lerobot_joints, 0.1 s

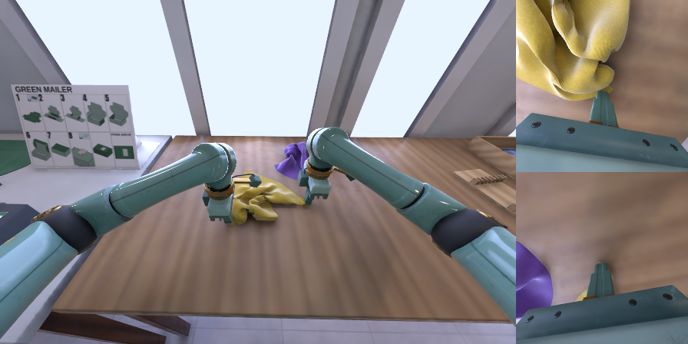R joints 77 28 -59 91 112 -131 10, 569 -158 13, 1 2 -100, -100 1 -1, 0. L joints 78 25 -67 104 115 -131 28, 502 87 14, 0 -2 -100, -100 1 0, 0. Torso joints 189. Base. Head 0 42. Camera 219 0 447, 74 0 -67, 0 -100 0
{"right_j1.pos": 76.6, "right_j2.pos": 28.4, "right_j3.pos": -59.0, "right_j4.pos": 91.2, "right_j5.pos": 111.9, "right_j6.pos": -130.8, "right_j7.pos": 10.4, "right_grip.pos": 0, "left_j1.pos": 77.7, "left_j2.pos": 24.6, "left_j3.pos": -66.8, "left_j4.pos": 103.6, "left_j5.pos": 115.2, "left_j6.pos": -131.3, "left_j7.pos": 28.2, "left_grip.pos": 0, "t1.pos": 188.6, "forward.pos": 0.0, "left.pos": 0.0, "turn_left.pos": 0.0, "pan.pos": 0.0, "tilt.pos": 42.0}

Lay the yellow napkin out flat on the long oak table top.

{"right_j1.pos": 76.4, "right_j2.pos": 28.4, "right_j3.pos": -59.0, "right_j4.pos": 91.0, "right_j5.pos": 111.8, "right_j6.pos": -130.8, "right_j7.pos": 10.3, "right_grip.pos": 0, "left_j1.pos": 77.5, "left_j2.pos": 25.2, "left_j3.pos": -67.1, "left_j4.pos": 104.3, "left_j5.pos": 115.4, "left_j6.pos": -131.2, "left_j7.pos": 28.5, "left_grip.pos": 0, "t1.pos": 188.2, "forward.pos": 0.0, "left.pos": 0.0, "turn_left.pos": 0.0, "pan.pos": 0.1, "tilt.pos": 42.0}
